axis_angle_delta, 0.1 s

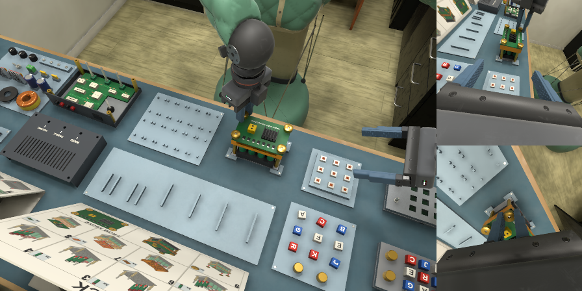R 693 101 94, 0 1 -100, -93 37 0, 20. L 728 373 137, 0 -91 -41, -100 0 0, 96. Base. Camera 1134 222 698, -47 -21 -86, -38 93 -1

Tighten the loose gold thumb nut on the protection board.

right position: 0.0 0.0 0.2; rotation: -0.15 0.11 0.98 0.5; gripper: 3.5
left position: 0.0 0.0 0.0
base: 0.0 0.0 0.0
